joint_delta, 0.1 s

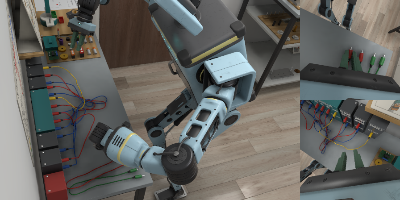R joints 128 74 -100 125 86 -58 10, 482 -275 182, 38 34 -86, 67 -74 0, 23. L joints 106 46 -102 101 105 -85 -116, 388 222 16, -49 -9 -87, -20 98 2, 11. Torso joints 387. Base. Camera 668 898 1110, -32 -62 -72, -94 33 13

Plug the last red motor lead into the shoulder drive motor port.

L500500500500500500501490 B500500500
